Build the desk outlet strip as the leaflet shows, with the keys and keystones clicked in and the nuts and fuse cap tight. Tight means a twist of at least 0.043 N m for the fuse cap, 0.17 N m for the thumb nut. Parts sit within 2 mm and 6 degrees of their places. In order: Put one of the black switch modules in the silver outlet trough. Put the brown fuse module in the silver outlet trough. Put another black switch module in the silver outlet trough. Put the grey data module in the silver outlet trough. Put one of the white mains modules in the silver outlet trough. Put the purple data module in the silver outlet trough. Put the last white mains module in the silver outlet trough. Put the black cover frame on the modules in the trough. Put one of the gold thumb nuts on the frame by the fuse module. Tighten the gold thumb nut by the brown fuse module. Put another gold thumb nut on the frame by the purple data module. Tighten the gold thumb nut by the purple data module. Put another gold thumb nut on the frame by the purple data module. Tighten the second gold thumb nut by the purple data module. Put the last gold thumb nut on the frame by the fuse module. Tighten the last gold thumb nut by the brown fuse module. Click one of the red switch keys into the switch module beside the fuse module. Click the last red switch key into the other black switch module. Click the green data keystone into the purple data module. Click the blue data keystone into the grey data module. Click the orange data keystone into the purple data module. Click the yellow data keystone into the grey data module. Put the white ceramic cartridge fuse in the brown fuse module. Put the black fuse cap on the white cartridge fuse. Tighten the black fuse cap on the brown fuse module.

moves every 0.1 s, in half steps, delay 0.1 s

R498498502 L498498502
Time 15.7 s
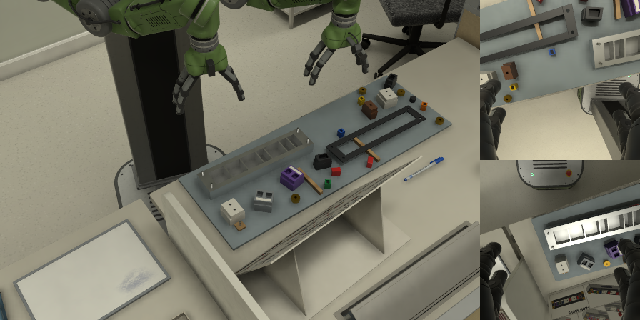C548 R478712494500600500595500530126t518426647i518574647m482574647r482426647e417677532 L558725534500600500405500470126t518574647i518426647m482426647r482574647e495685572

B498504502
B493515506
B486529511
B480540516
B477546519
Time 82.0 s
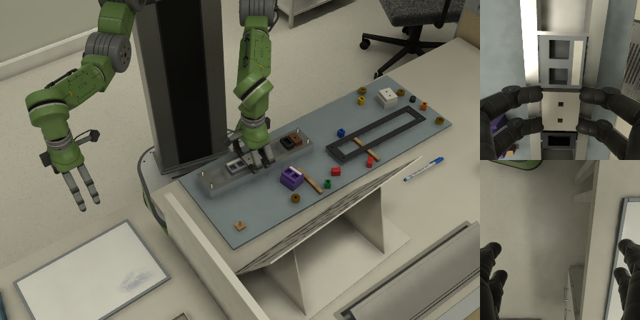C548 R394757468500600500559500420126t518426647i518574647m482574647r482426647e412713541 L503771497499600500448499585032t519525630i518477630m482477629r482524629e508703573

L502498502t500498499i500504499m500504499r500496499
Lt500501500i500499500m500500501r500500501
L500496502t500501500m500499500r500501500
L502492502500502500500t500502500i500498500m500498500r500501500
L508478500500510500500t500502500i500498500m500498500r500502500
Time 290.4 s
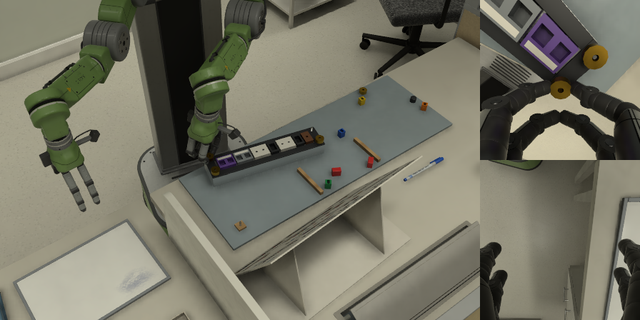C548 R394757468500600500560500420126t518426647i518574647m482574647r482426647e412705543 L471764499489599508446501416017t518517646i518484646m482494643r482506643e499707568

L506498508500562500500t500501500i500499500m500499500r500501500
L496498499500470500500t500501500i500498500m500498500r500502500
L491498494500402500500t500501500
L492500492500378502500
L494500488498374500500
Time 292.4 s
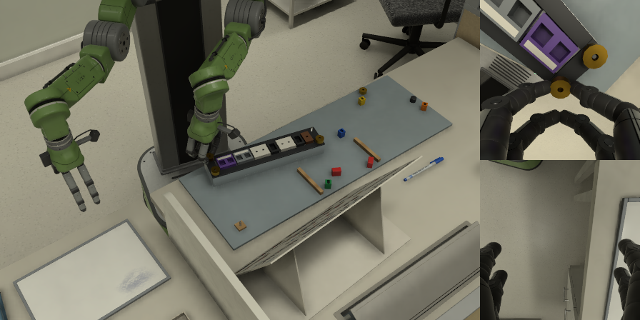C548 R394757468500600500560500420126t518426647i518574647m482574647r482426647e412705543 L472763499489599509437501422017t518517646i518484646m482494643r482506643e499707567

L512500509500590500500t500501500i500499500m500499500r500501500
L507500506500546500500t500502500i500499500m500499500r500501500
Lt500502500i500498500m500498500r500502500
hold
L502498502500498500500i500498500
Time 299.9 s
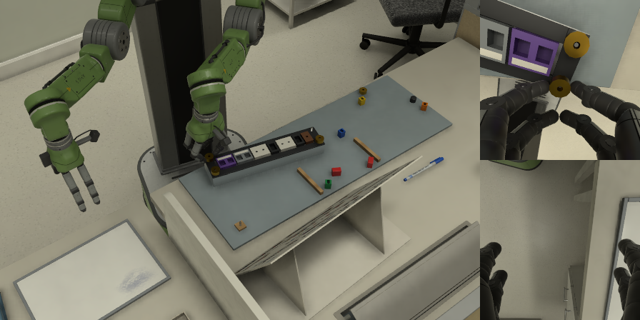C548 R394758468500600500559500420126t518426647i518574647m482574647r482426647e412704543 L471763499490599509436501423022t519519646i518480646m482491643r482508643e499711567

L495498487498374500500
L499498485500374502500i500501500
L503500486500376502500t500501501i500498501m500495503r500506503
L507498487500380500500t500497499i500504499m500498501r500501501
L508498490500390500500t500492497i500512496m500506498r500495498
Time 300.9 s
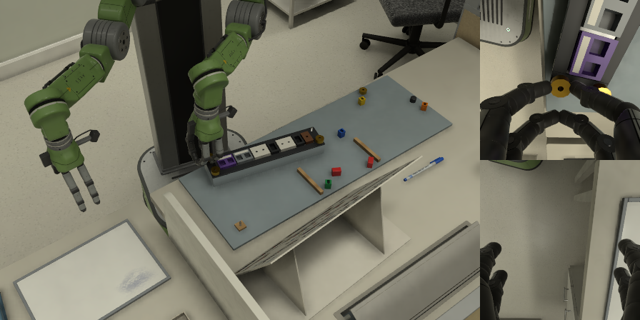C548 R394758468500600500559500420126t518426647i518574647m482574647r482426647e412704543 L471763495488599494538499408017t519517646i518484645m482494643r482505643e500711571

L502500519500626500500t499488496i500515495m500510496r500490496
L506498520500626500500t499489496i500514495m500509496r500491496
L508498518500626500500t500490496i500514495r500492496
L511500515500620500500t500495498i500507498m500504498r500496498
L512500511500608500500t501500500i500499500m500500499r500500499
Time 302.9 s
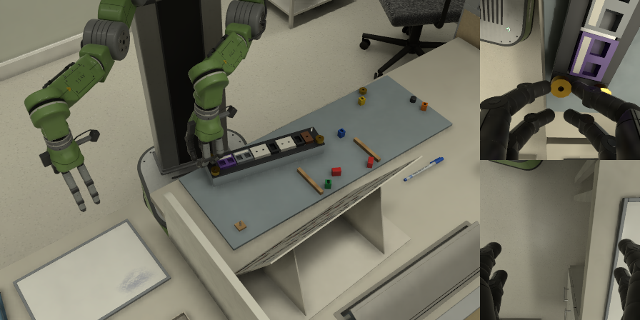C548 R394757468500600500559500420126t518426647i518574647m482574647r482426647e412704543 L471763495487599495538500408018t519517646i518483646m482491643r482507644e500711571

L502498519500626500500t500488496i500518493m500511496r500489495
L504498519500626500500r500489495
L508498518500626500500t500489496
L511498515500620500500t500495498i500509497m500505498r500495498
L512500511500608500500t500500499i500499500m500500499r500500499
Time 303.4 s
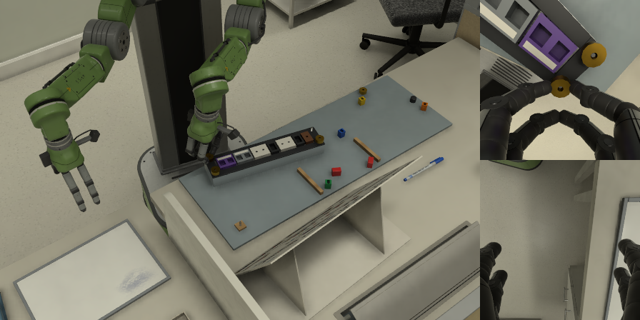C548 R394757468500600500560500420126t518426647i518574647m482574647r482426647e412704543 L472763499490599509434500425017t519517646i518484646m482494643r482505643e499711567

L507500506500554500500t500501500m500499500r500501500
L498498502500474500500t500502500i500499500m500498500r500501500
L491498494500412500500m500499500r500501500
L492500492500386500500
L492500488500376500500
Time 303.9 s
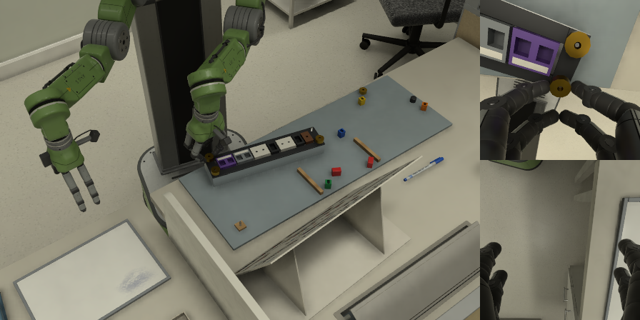C548 R394758468500600500560500420126t518426647i518574647m482574647r482426647e412704543 L472763499490599510429500429022t519519646i518481646m482492644r482507643e499711567

L495498487498374500500
L499498485498374500500
L503498486498376502500t499501501i500499501m500494503r500506503e502504517
L507500487500382502500e501504513
L508500490500392500500t500495499i500508498m500502500r500499500
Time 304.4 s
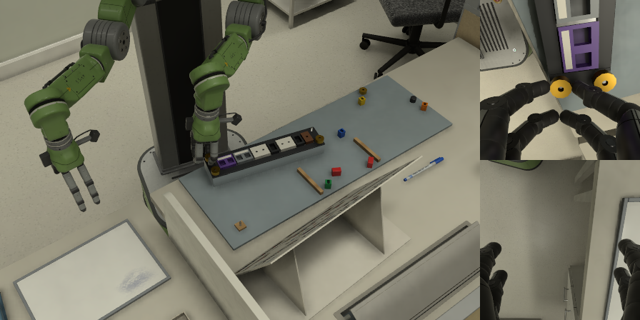C548 R394758468500600500560500420126t518426647i518574647m482574647r482426647e412704543 L471763494488599494541500409023t519520646i518481646m482489645r482510645e500711572

L505498495500446500500t500489496i500516494m500512495r500488495
L499498506500524500500t500498500i500501500m500497501r500503501
L495498511500586500500t500497499i500504498m500500501r500500501
L495498515500614500500t500492498i500512496m500506498r500494498
L498498518500624500500t500487495i500520492m500516492r500484492
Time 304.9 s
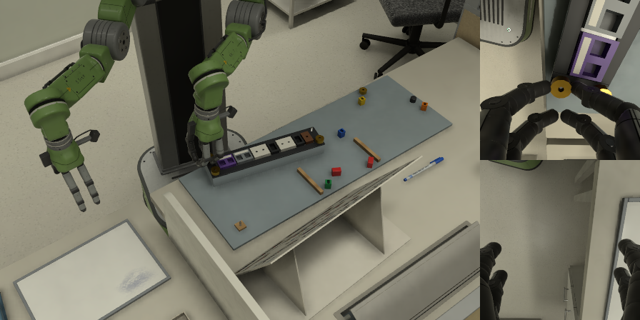C548 R394757468500600500559500420126t518426647i518574647m482574647r482426647e412704543 L471764494488599494548500412020t518518646i518483646m482490645r482510645e500711572

L502498519500626500500
L504498519500626500500i500518493m500511495r500489495
L508498518500626500500t500490497i500515495m500508497r500492497
L511498515500620500500t500495499i500507498m500504499r500496499
L512498511500610500500t500500499i500499500m500500499r500500499
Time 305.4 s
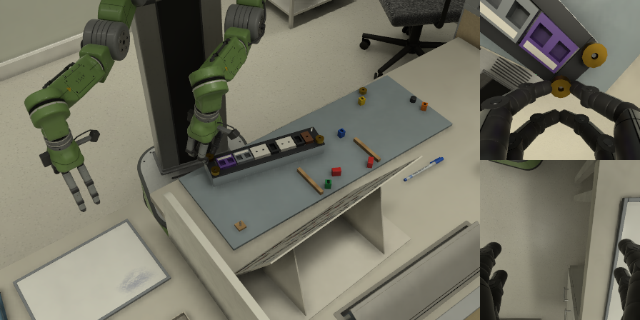C548 R394757468500600500560500420126t518426647i518574647m482574647r482426647e412704543 L472764499490599509435500424017t519517646i518484646m482494644r482506644e499711567

L508500508500578500500t500501500m500499500r500501500
L505500505500538500500t500502499i500499499m500499499r500501499
Lt500502500i500499500m500498500r500502500
Li500499500
hold
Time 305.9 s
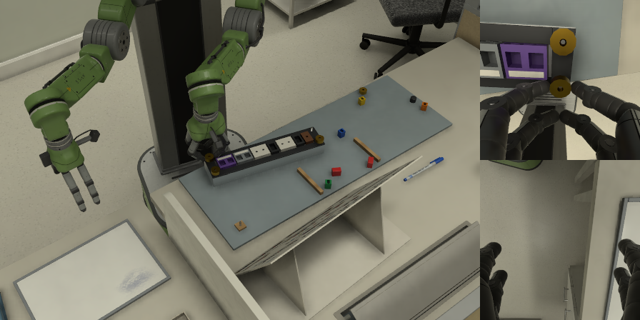C548 R394757468500600500560500420126t518426647i518574647m482574647r482426647e412704543 L473764500495599513408500461023t519520646i518481646m482492644r482508644e498712566

L498498500500480500500t500499500
L494496499500450500500t500498500
L491496496500416500500
L492498492500392500500
L492500488500380500500
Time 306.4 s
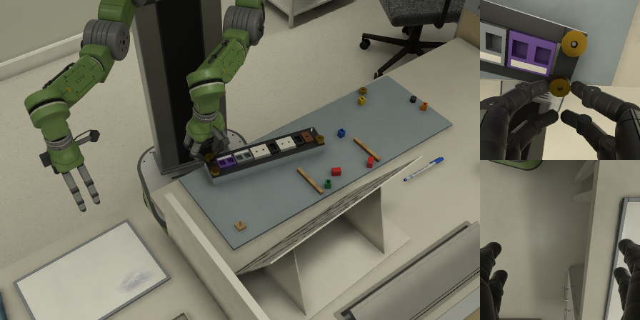C548 R394758468500600500560500420126t518426647i518574647m482574647r482426647e412704543 L472763499491599510425500434022t519518646i518480646m482491644r482509644e499711567

L495500487500376500500
L497498485498374500500e504504517
L501498486498374500500t500501500m500494502r500506502e504506519
L505498489498386502500t500499500i500502500
L506498491500404502500t500495499i500508498m500503500r500497500
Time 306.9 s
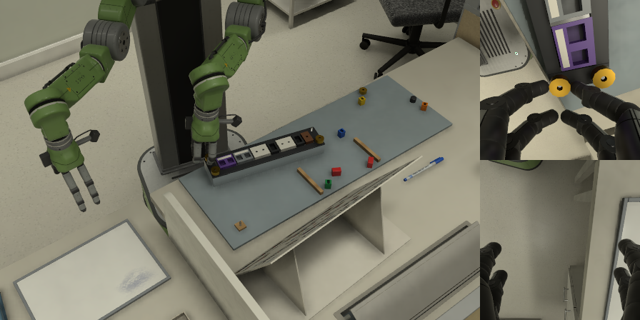C548 R394758468500600500560500420126t518426647i518574647m482574647r482426647e412704543 L470763495487599497524500403023t519519646i518480646m482490644r482510644e500711571

L504500499500468500500t500490497i500515495m500512496r500488496
L498500508500550500500t500487495i500518492m500518492r500482492
L496500516500606500500i500517493
L498498520500624500500t500487495m500511495r500489495
L502498519500626500500t500488496i500516494m500510496
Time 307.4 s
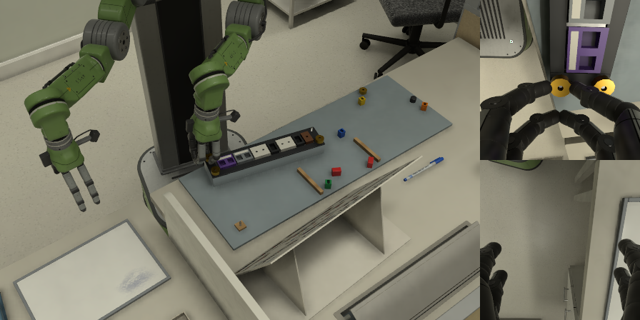C548 R394757468500600500559500420126t518426647i518574647m482574647r482426647e412704543 L470763495487599498515500401017t519517646i518484645m482494643r482506643e500711570

L506498518500626500500i500515494r500490496
L509498516500626500500t500495498i500508497m500505498r500495498
L513498515500626500500t500501500i500501500m500500499r500500499
L508500508500566500500t500502500i500499500m500499500r500501500
L498500498500470500500t500502500i500499500m500498500r500502500
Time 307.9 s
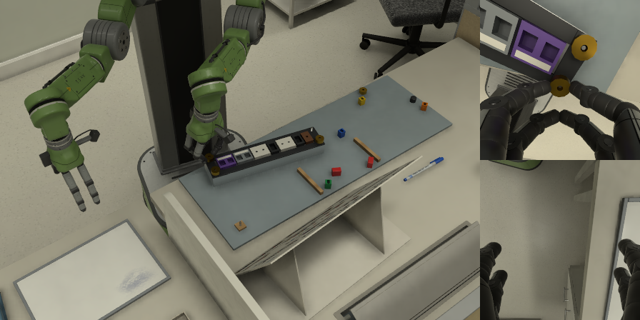C548 R394757468500600500559500420126t518426647i518574647m482574647r482426647e412704543 L472763500492599511420500441019t519518646i518482646m482493644r482507643e499711566

L492500492500398500500t500502500i500499500
L490498490500376500500
L495498487500372500500i500500499
L499498485498374500500i500500501m500494502r500506502
L503498486498374500500t500498501i500501501m500493503r500507503
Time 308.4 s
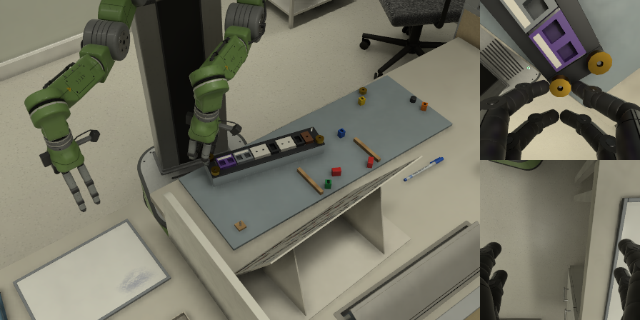C548 R394757468500600500560500420126t518426647i518574647m482574647r482426647e412704543 L471763496487599501496501400023t519520646i518481646m482492644r482508644e500710570

L505498487498376500500t500497499i500505499m500500501r500501501e501502515
L505500495500436502500t500492497i500513495m500511496r500489496e501504506
L499500506500532502500t500487495i500519492m500519492r500481492
L497498514500600500500t500488495i500517493
L498498518500624500500t500487495i500517493m500513494r500487494
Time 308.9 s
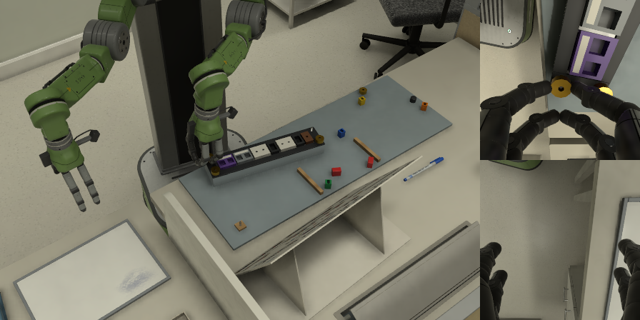C548 R394757468500600500560500420126t518426647i518574647m482574647r482426647e412704543 L471764495487599495537500407017t519517646i518484645m482494643r482506643e500711571

L502498519500626500500i500518493
L504498517500628500500t500489496i500517494m500512495r500488495
L509498516500628500500t500495499i500508498m500506498r500494498
L511498515500626500500t500501500i500501500m500500499r500500499
L506498508500564500500t500501500i500500499m500499500r500501500
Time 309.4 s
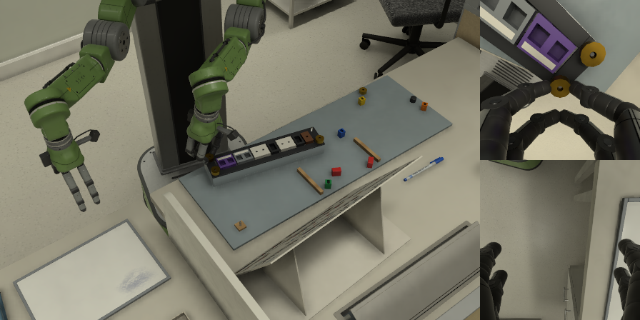C548 R394757468500600500560500420126t518426647i518574647m482574647r482426647e412704543 L471764499489599508441500419018t519517646i518483646m482494644r482506644e499711567

L498498500500468500500t500502499i500499499m500498499r500502499
L494500492500398500500t500502500
L492500488500376500500
L495498487500374500500
Re500498498 L497498485500374500500t500501501i500498501m500493503r500507503e504504517
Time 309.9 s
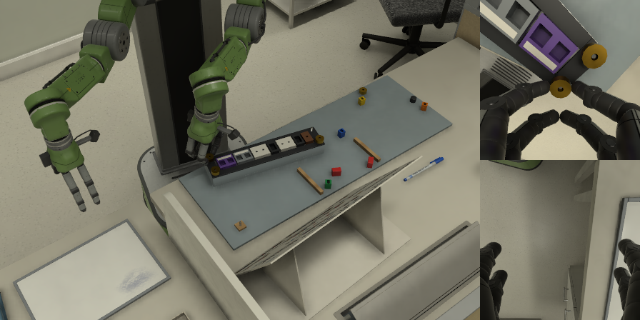C548 R394757468500600500560500420126t518426647i518574647m482574647r482426647e412704543 L471764498488599505464500407023t519520646i518481646m482492643r482508643e500710568

L501498486498374500500t500497501
L505500487498376500500
L505498495498436500500t500499500i500501500m500498501r500502501
L501500506500532500500t500495497i500509497m500508497r500492497
L496500516500602500500t500490495i500517494m500516494r500484494
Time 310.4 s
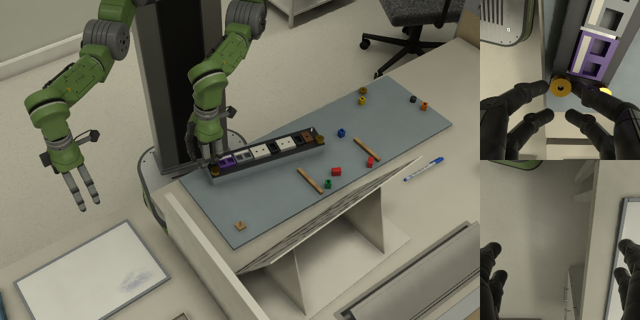C548 R394758468500600500559500420126t518426647i518574647m482574647r482426647e412704543 L471763494489599493554500416023t519519647i518480646m482486646r482514646e500711572

L496498518502624502500t500487494i500519492m500519492r500481492
L500498518502626502500i500518493m500513494r500487494
L504498519500626500500m500511495r500489495
L508498518500626500500t500495498i500508497m500505498r500495498
L511498515500626500500t500501500i500500501m500499500r500501500
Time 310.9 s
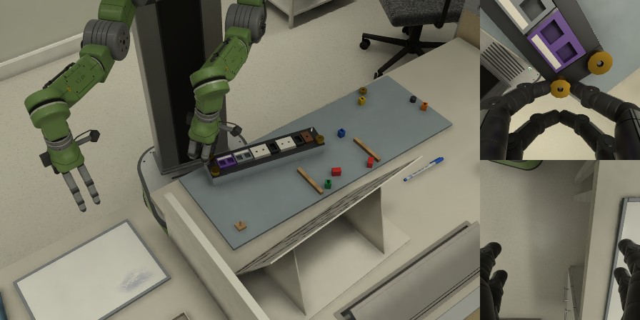C548 R394758468500600500560500420126t518426647i518574647m482574647r482426647e412704543 L471764498487599506461500408018t519517645i518483645m482494643r482506643e500711568

L510498510500596500500t500501500i500499500
L505498505500548500500t500502500i500499500m500498500r500501500
Lm500499500r500501500
L502498502
Lt500499500
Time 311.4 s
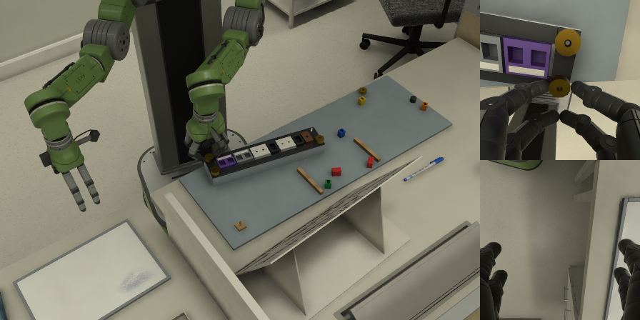C548 R394757468500600500559500420126t518426647i518574647m482574647r482426647e412704543 L473764500494599513412501452024t519520645i518480646m482492643r482508644e498711566

L498498500500468502500t500498500i500501499
L493500496500422502500
L492500492500388500500i500502499
L492498488498376500500t500499500
L497498487498376500500i500501500
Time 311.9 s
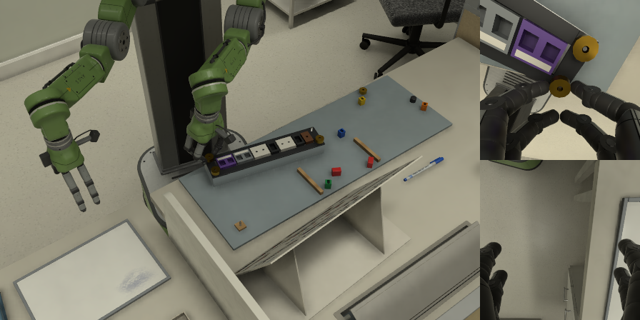C548 R394757468500600500559500420126t518426647i518574647m482574647r482426647e412704543 L471764498488599507452500412021t519518646i518481645m482492643r482508644e500711568

L499498485500376500500t499502501i500497501m500494503r500506503
L501498486500376500500t499496499i500505499m500501500r500499500
L505498487500376500500t499491497i500513496m500508497r500492497
L505500495500436500500t500487495i500519493m500515493r500485493
L499500506500530500500m500514494r500486494
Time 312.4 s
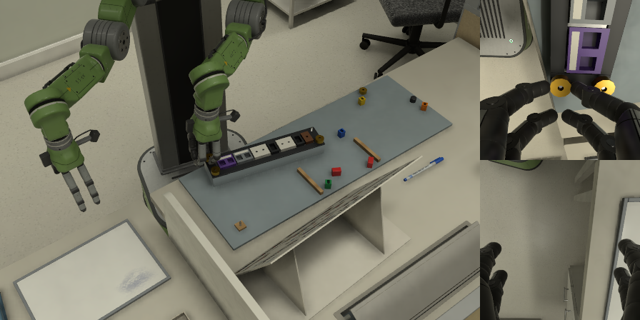C548 R394758468500600500559500420126t518426647i518574647m482574647r482426647e412704543 L471764494488599493555500416019t518517646i518483645m482494643r482507643e500709572

L496498516500600500500t501487495
L498498520500622500500r500488495
L502498519500626502500
L506498518500626500500t499488496
L511498517500624500500t500495499i500508498m500506498r500494498
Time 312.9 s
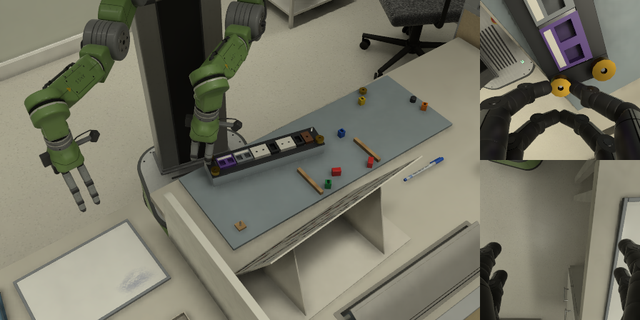C548 R394758468500600500559500420126t518426647i518574647m482574647r482426647e412704543 L471764497487599504470500405017t519516645i518483645m482494643r482505644e500710568

L513498515500624500500t500501500i500501500m500501500r500501500
L508500508500564500500t500501500i500499500m500499500
L498500500500470500500t500502499i500499499m500499499r500502499
L492500492500400500500i500499499m500499499
L492498488500378500500r500501500
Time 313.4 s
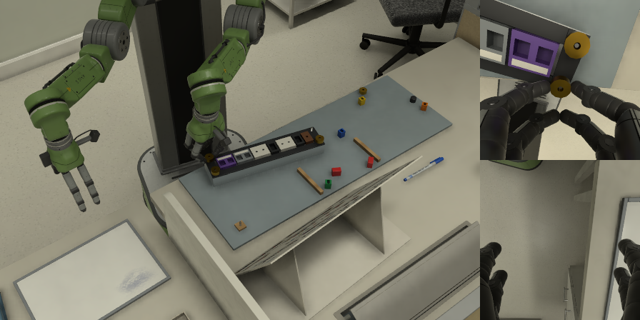C548 R394758468500600500560500420126t518426647i518574647m482574647r482426647e412704543 L472764499490599509434500425022t519519646i518481645m482493644r482508644e499710568

L495498487498374500500m500499500
L497498485498374502500t500502502i500497502m500493503r500506503
L501500486500374502500t500498501i500501502m500492503r500507503
L505498487500376500500
L503498495500438500500t500495500i500504500
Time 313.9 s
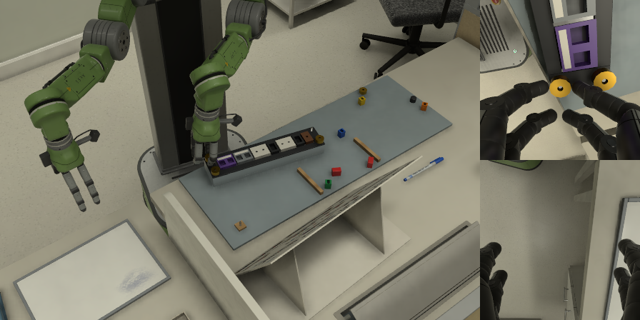C548 R394757468500600500559500420126t518426647i518574647m482574647r482426647e412704543 L471764494487599495538500408024t519519647i518480647m482487646r482513646e500709572

L499500506500532500500t500498499i500504499m500503499r500496499
L496500516500600500500t500493497i500510496m500512496r500488495
L498498518500622500500t500488495i500517493m500519493r500481492
L502498519500626500500t499487495i500518492m500517493r500483492
L506498520500626502500i500517493r500488495
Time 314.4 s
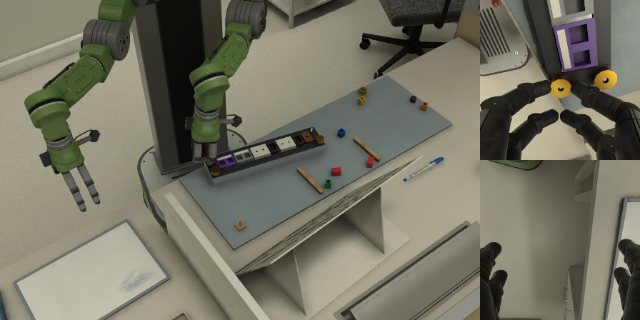C548 R394758468500600500559500420126t518426647i518574647m482574647r482426647e412704543 L470764496487599501492500400018t519517646i518483646m482494643r482506643e500709569

L510498519500626500500t500494498i500508497m500505498r500495498
L511498515500622500500t501501500i500499500m500499500r500501500
L506498508500562500500t501502500m500498500r500502500
L498498500500470500500t500502500i500498500m500498500r500502500
L494498492500402500500t500502500m500498500r500502500
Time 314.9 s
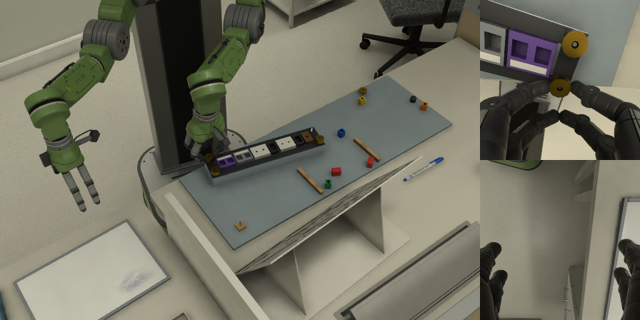C548 R394757468500600500560500420126t518426647i518574647m482574647r482426647e412704543 L472764500492599511420500441021t519518646i518481646m482493644r482507644e499710567

L492498488500378500500
L495500487500374500500
L497500485498374500500t499500501i500499501m500494503r500506503
L503498486498374500500t499496501i500504501m500494503r500507503
L507498487498376500500
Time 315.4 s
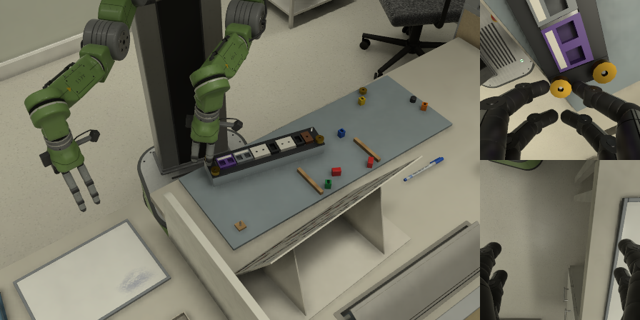C548 R394757468500600500560500420126t518426647i518574647m482574647r482426647e412704543 L470764496487599499506500400024t519520646i518480646m482490644r482510644e500709570

L505498495500436500500t500496498i500506498m500505498r500495499
L499500506500532500500t500491496i500512495m500514495r500486495
L496500516500600500500t500490495i500514494m500515494r500485494
L498498518500622502500i500512495m500509496r500490496
L502498519500626502500m500506497
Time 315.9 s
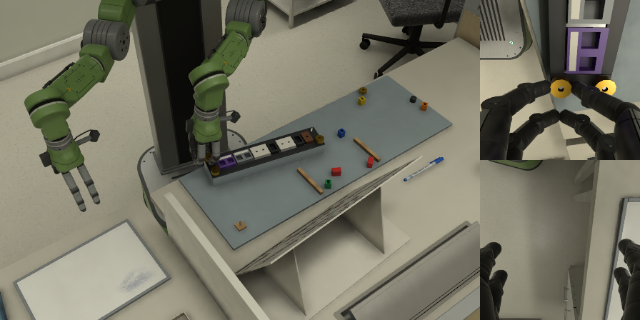C548 R394758468500600500559500420126t518426647i518574647m482574647r482426647e412704543 L471764496487599498514500401019t518518646i518483646m482494644r482506644e500709571

L504498517500626500500t500492497i500511496m500506498r500494498
L509498516500626500500t500496499i500505498m500503499r500497499
L511498515500624500500t500501500i500501500m500500501r500500499
L510498510500594500500t500501500i500499500m500499500r500501500
L505498505500546500500t500502500i500499500m500498500r500502500
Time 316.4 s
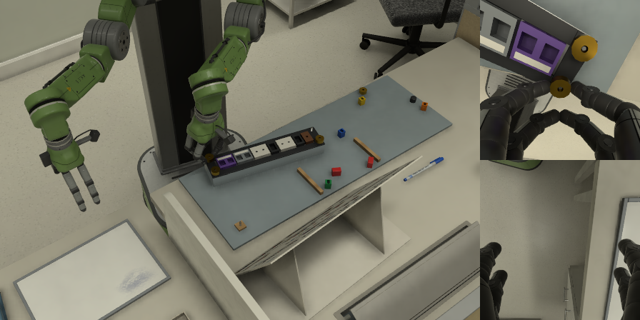C548 R394757468500600500560500420126t518426647i518574647m482574647r482426647e412704543 L472764500492599511419500442021t518519646i518482646m482493644r482507644e499709566

Lt500502500i500499500m500498499r500502500
L502498502
Lt500499500
L500498502500484500500t500498500i500500499
L496498499500458498500
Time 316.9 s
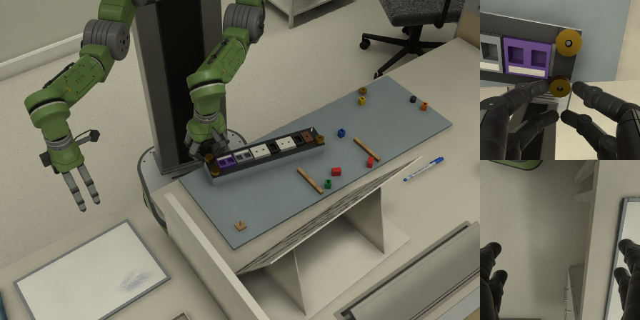C548 R394757468500600500560500420126t518426647i518574647m482574647r482426647e412704543 L473764500493599512413500451024t518520646i518480647m482491644r482509644e499709566

L493498496500426498500
L492500492498398500500
L494498488498382500500i500501500m500499500r500501500
L497498487500376500500m500493501r500507501
L499498485500374500500i500501501m500493502
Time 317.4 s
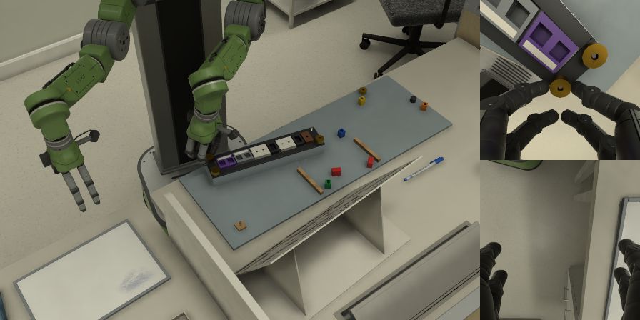C548 R394758468500600500559500420126t518426647i518574647m482574647r482426647e412704543 L471764498488599505464500407023t518519646i518480646m482491644r482509644e500708569

L501500486498374500500t501500500i500499501m500495503r500505503
L505500489498390500500t500501500i500504501r500502502
L506498491498414502500t500496499i500505499m500502500r500498500
L502498500500476502500t500490497i500512496m500510496r500489496
L498498510500554500500t500486495i500518492m500517492r500483492
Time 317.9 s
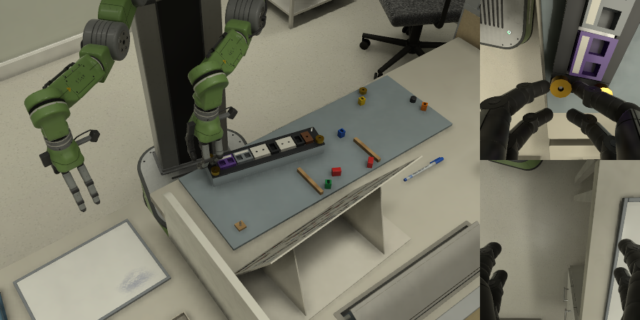C548 R394757468500600500559500420126t518426647i518574647m482574647r482426647e412704543 L471764493489599492561500421021t518519646i518482647m482486646r482515646e500707572

L496500516500608500500t500486495i500518492m500515493r500485493
L498498518500624500500t500485494i500519492m500511495r500489495
L502498519500626500500
L504498519500626500500t500487495i500518493m500509497r500491497
L508498518500626500500t500494498i500509497m500504498r500496498
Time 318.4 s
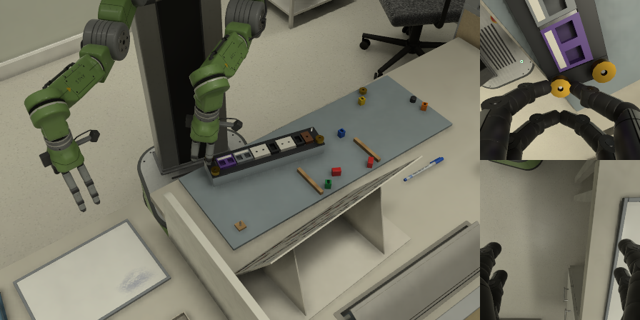C548 R394758468500600500559500420126t518426647i518574647m482574647r482426647e412704543 L471764497487599504472500404018t519517646i518483646m482494642r482506642e500708569

L511498515502626500500t500501500i500499500m500500499r500500499
L506498508502564500500m500499500r500501500
L498498500500468500500t500502500i500499500m500498500r500502500
L494498492498400500500
L492500488498376500500
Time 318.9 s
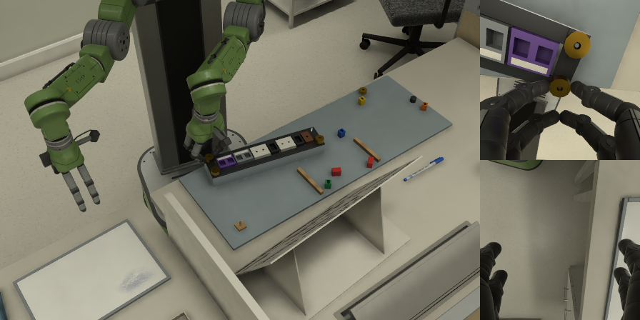C548 R394758468500600500560500420126t518426647i518574647m482574647r482426647e412704543 L472764499490599509435500424022t519519646i518481647m482492643r482508643e499708568

L495500487500374500500t500499500
L499500485500374500500t500500501m500496502r500504502
L504498484498374500500t500499499i500502499m500494503r500506503
L505498487498374500500t500494498i500510497m500502501r500498501
L503498495500436500500t500488496i500517494m500512496r500488496
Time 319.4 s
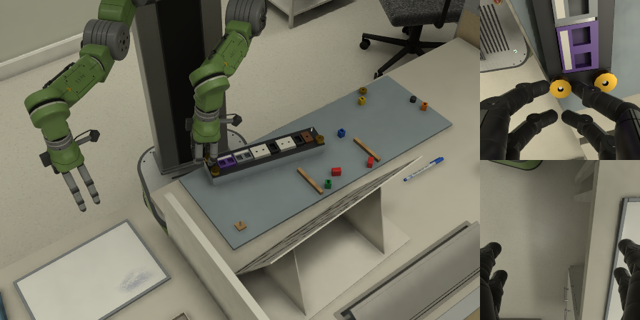C548 R394758468500600500559500420126t518426647i518574647m482574647r482426647e412704543 L471764495487599496530500405022t519519647i518481646m482489644r482511644e500707571

L499500506500532500500t500486495i500520492m500517493r500483493
Re500498500 L496500516500600500500i500518493e501514488
L500500520500624500500t500486495i500519493
L504498519500628500500t500487495i500518493m500510495r500490495
L506498518502628500500t500488496i500517494m500509496r500491496
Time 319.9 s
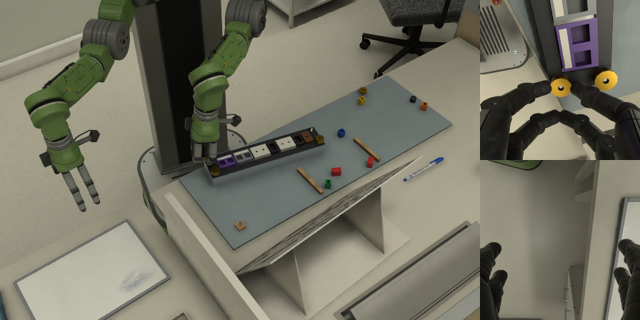C548 R394758468500600500559500420126t518426647i518574647m482574647r482426647e412704543 L470764497487599501494500400018t519518646i518483646m482494643r482506643e500708570

L509500516502626500500t500495498i500508497m500504498r500496498
L511500515502624500500t500501500i500501500m500500501r500499500
L508498508500564500500t500502500i500499500m500499500r500501500
L498498498500468500500t500502500i500499500m500498500r500502500
L492498492498400502500t500502500i500498499
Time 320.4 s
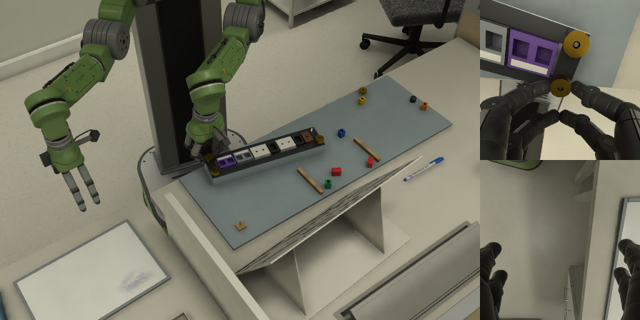C548 R394758468500600500560500420126t518426647i518574647m482574647r482426647e412704543 L472764500493599511420501440020t519519646i518482646m482493644r482507644e499709566

L492498488498376500500
L495500487500374500500t499500500
L497500485500374500500t500500501i500499501m500493503r500507503
L503500486498374500500t500496500i500503501
L507498487498376500500t500495500i500503501
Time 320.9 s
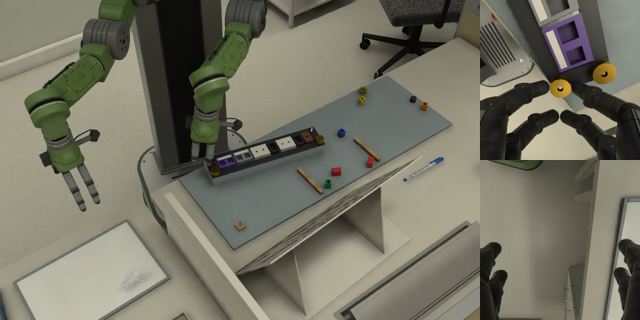C548 R394757468500600500559500420126t518426647i518574647m482574647r482426647e412704543 L471764495487599498519500402024t518520647i518480646m482489645r482511645e500707571

L505498495498436502500t500496500i500504500m500497501r500503501
L499498506500532502500t500496498i500505498m500506498r500494498
L496500516500600500500t500491496i500512495m500514495r500486495
L496500518500624500500t500489495i500514494m500517493r500484493
L500498520500626500500t500490496i500513495m500511495r500489495
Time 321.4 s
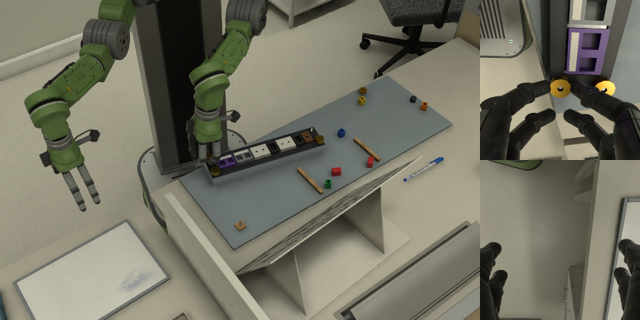C548 R394757468500600500559500420126t518426647i518574647m482574647r482426647e412704543 L471764495487599498517500401018t519517646i518483646m482493644r482507644e500708570

L504498519502628500500m500507497r500493497
L508498518500628500500t500495499i500506498m500503499r500497499
L511498515500626500500t499500500i500501500m500499500r500500501
L510498512500594500500t499501500i500499500m500499500r500501500
L506498508500546500500t500502500i500498500m500498500r500502500
